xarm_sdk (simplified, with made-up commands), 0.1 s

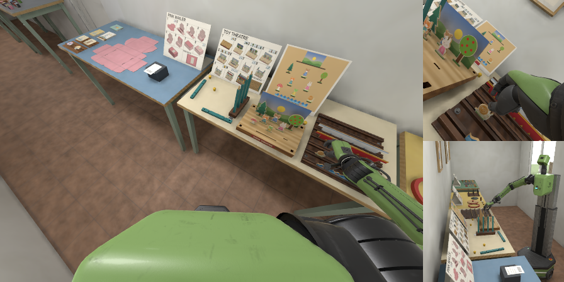R 442 -548 884, 30 -19 -94, 91 -25 34, 17, tips 16 43 123, 21 77 126, 4 74 126, -9 33 67. Base. Camera 117 2 1502, 51 2 -86, 3 -100 0
arm.set_servo_cartesian([441.6, -548.3, 883.8, 160.1, 5.6, 72.9])
arm.set_gripper_position(154)
arm.move_thumb(15.8, 43.1, 123.3)
arm.move_index(20.9, 77.3, 125.6)
arm.move_middle(3.7, 73.7, 125.8)
arm.move_ring(-9.3, 32.8, 67.2)
base.move(0.0, 0.0, 0.0)

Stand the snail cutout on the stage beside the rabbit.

arm.set_servo_cartesian([438.8, -552.3, 883.7, 160.5, 5.7, 72.7])
arm.set_gripper_position(156)
arm.move_thumb(15.7, 43.2, 123.3)
arm.move_index(21.3, 78.1, 126.0)
arm.move_middle(3.7, 73.9, 125.9)
arm.move_ring(-9.2, 32.9, 67.2)
